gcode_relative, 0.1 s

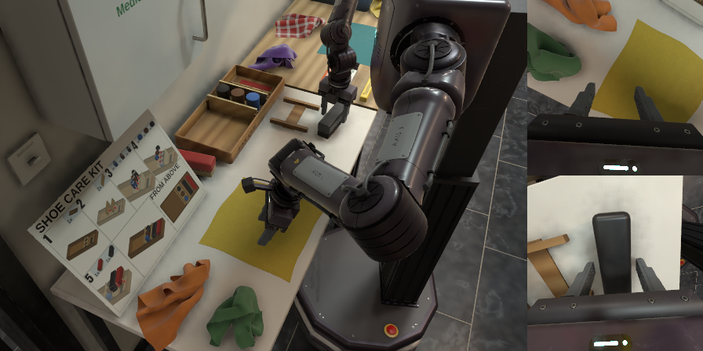R 184 -274 805, 0 0 -100, -89 45 0, 62. L 353 264 894, 34 4 -94, 10 -99 0, 59. Base. Camera 280 893 1781, 8 -67 -74, -99 -12 0

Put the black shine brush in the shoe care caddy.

T1 G91 G1 X-0.3 Y-0.1 Z-0.6 A0.1 B-0.4 C0.0 S54.8
